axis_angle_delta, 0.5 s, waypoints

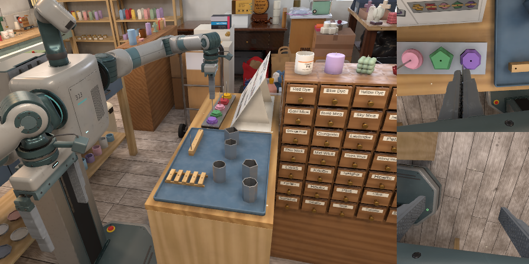R 306 -471 238, 0 0 -100, 0 -100 0, 128. L 498 429 146, 0 0 -100, 2 -100 0, 3. Camera 703 -872 715, -18 85 -50, 98 18 -6

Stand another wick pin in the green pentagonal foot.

right position: 0.0 0.0 0.0; rotation: -0.86 0.11 0.49 0.1
left position: 0.9 5.5 -0.2; rotation: 0.85 -0.53 0.02 0.5; gripper: 0.0
